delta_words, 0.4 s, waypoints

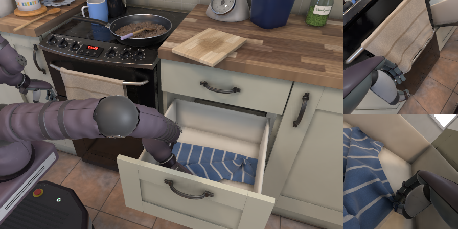R 43 903 630, 3 100 -2, 84 -4 -54, 0, tips 15 27 139, 21 41 140, 4 43 139, -13 42 136, -27 45 121. L -550 746 959, 0 100 0, -66 0 -75, 25, tips 15 -22 140, 21 -61 141, 4 -62 141, -13 -62 136, -27 -65 120. Camera 1391, 0 64 77, 100 0 0

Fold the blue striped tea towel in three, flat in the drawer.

R up 4 tipaway 0t503533488i496483491m501490495r500500500l500500500 L open 1t500500500i500500500m500500500l500500501
